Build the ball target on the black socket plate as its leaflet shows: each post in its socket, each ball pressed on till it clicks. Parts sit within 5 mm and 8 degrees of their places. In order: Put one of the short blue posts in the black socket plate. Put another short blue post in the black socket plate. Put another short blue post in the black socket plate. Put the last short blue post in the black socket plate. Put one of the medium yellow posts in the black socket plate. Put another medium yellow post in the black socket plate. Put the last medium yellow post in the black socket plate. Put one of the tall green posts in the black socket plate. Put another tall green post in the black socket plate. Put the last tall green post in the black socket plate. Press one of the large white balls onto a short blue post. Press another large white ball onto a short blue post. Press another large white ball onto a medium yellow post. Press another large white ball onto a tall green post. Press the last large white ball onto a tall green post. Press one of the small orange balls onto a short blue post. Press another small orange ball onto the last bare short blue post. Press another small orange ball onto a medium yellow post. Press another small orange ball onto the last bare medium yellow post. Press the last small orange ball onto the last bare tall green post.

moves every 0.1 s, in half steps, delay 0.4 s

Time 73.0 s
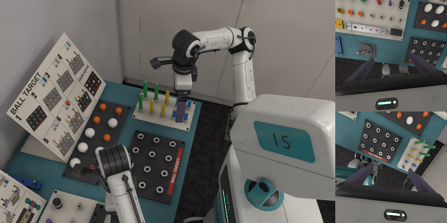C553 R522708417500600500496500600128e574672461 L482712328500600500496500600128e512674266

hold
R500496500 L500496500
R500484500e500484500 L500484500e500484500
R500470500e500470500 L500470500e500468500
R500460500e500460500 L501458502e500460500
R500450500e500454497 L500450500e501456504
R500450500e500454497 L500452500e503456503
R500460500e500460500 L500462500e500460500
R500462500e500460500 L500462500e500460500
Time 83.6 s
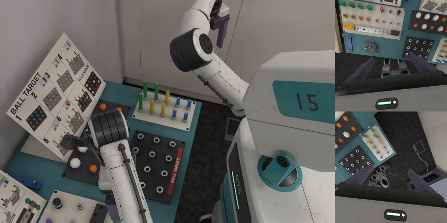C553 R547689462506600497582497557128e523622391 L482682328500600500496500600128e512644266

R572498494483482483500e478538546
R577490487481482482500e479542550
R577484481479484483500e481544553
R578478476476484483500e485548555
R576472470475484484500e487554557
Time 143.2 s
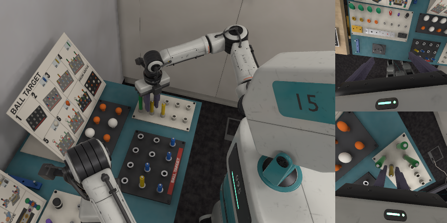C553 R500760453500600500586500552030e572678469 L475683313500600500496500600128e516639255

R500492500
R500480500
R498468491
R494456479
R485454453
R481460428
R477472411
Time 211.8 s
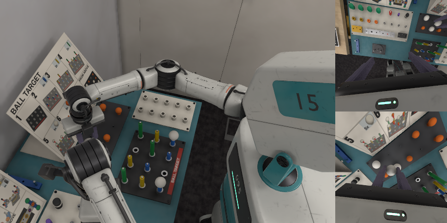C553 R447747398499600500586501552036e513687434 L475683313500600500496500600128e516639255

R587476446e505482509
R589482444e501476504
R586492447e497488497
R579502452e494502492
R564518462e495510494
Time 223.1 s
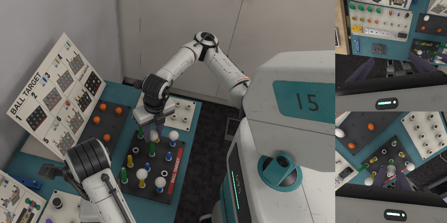C553 R502734400500600500586500552036e544681462 L475683313500600500496500600128e516639255

R500510500
R500510500
R500512500
R500512500
R500510500
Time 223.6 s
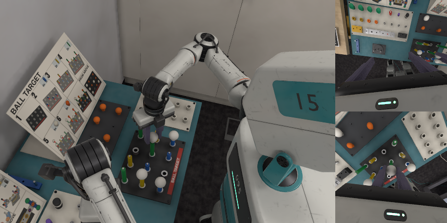C553 R502738400500600500586500552036e544682462 L475683313500600500496500600128e516639255

hold
hold
R498500501
hold
hold
hold
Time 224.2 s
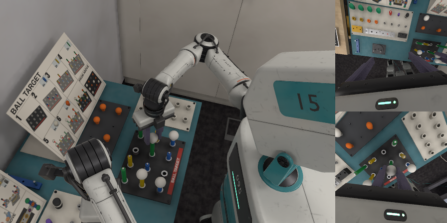C553 R502739401500600500586500552036e544682462 L475683313500600500496500600128e516639255

R500502500501500502516
hold
R500502500500500500500
hold
hold
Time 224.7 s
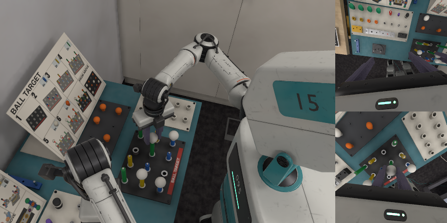C553 R502739401500600500586500552036e544682462 L475683313500600500496500600128e516639255

hold
R500498500
R500494500
R502488499
R502470499
R499452498
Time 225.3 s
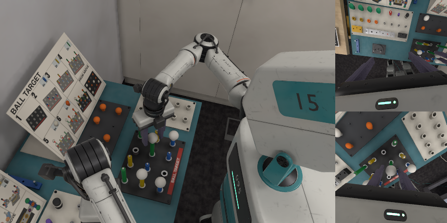C553 R502739401500600500586500552052e544682462 L475683313500600500496500600128e516639255

R475452494
R446464490
R422482486
R408500484
R404514482
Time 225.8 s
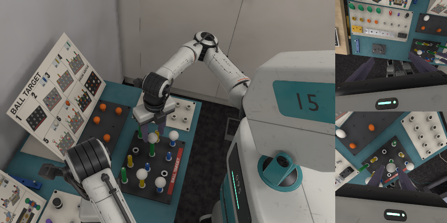C553 R501731400499600500586500552052e543680462 L475683313500600500496500600128e516639255

R404520482
R404524482e450502453
R407528483
R407530483
R407534483
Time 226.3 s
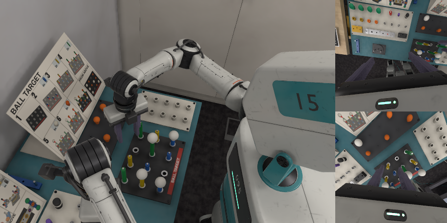C553 R476730396501600500586499552052e525681449 L475683313500600500496500600128e516639255

R408538484
R409542486
R416546485
R426550488
R441550491
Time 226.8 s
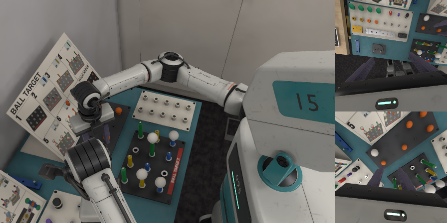C553 R450738391501600500586499552052e511682432 L475683313500600500496500600128e516639255

R457548494
R475540497
R490532500
R497522503
R498512501
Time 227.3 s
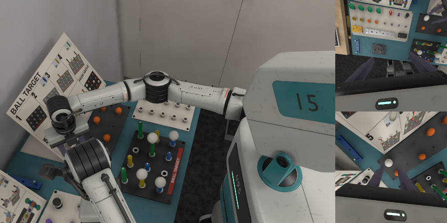C553 R434749388501600500586499552052e504684416 L475683313500600500496500600128e516639255

R498504501
hold
hold
R500516500
R500532500
